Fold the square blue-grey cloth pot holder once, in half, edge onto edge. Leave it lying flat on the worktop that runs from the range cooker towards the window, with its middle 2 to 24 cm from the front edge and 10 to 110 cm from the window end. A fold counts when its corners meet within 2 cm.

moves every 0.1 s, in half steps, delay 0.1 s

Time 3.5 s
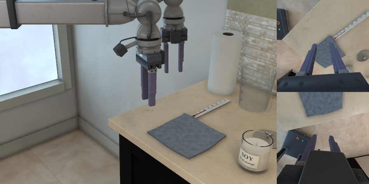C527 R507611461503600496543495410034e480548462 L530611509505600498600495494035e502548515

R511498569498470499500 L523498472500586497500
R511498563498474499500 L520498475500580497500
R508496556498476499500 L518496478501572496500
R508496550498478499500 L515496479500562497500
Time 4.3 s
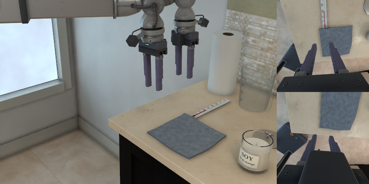C527 R511611479505600494565493424034e482548479 L536611502505600494565493424035e509548510

hold
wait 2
R497504500e502508501 L497504500e498508499
R497518500e502520501 L497518500e498520499
R499534502e502536501 L497532500e498536499
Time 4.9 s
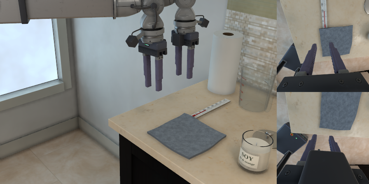C527 R510612479505600495565493424034e482550479 L536612502504600494565493425035e509550510

R500544500e503542500 L498544499e500542500
R498554499e504544498 L498554499e501544498
R498556499e503544497 L498556499e501544498
R497554500e503544500 L497554500e500544500
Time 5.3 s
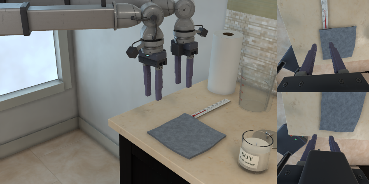C527 R511623479505600495565493424034e483560479 L536623502504600495565493425035e509560509

R497554500e502544501 L497554500e500544500
R497554500e500544500 L497554500e500544500
R498554499e503544500 L500554500e500544500
R498554499e503544500 L500554500e500544500
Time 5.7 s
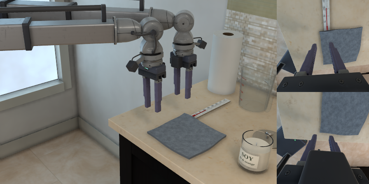C527 R511633479505600495565493424034e483570479 L536633502504600495565493425035e509570509

R498554499e503544500 L497554500e500544500
R497556500e502544501 L497554500e497544500
R497550500e502544501 L497550500e498544499
R499542502e500544503 L498540499e499544502
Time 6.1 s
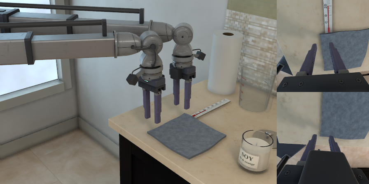C527 R510641479505600495565493424034e482580479 L536641502504600495565493425035e509580509

R500524500e502528501 L498524499e499528502
hold
hold
R497496500
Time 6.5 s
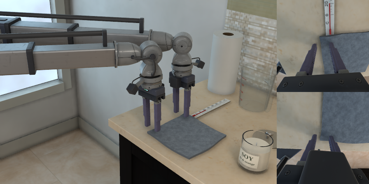C527 R511646479505600495565493424034e483583479 L536646502504600494565493425035e509583510

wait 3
R497500500 L497498500
R497502500 L499502502
R497504500 L499502502
R498504499 L498504499
